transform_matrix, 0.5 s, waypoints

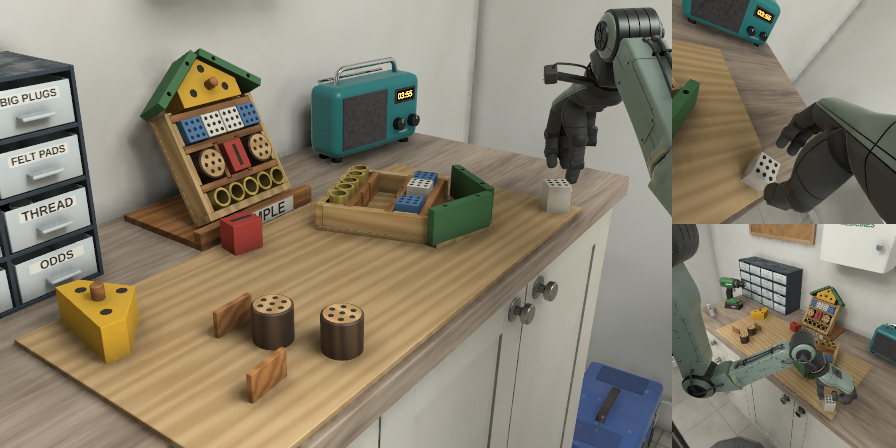R 384 -291 88, 0 1 -100, 65 -76 0, 53, tips 19 20 149, 31 92 150, 8 92 150, -13 48 80. Base. Camera -58 805 469, 60 -69 -40, -76 -65 0
matrix: 0.760 0.650 0.000 0.384 0.650 -0.760 0.005 -0.291 0.004 -0.004 -1.000 0.088; gripper: 0.053; thumb: 0.019 0.020 0.149; index: 0.031 0.092 0.150; middle: 0.008 0.092 0.150; ring: -0.013 0.048 0.080
base: 0.000 0.000 0.000

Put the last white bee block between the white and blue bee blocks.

matrix: 0.764 0.645 -0.003 0.390 0.645 -0.764 0.000 -0.285 -0.002 -0.002 -1.000 0.062; ring: -0.014 0.048 0.080
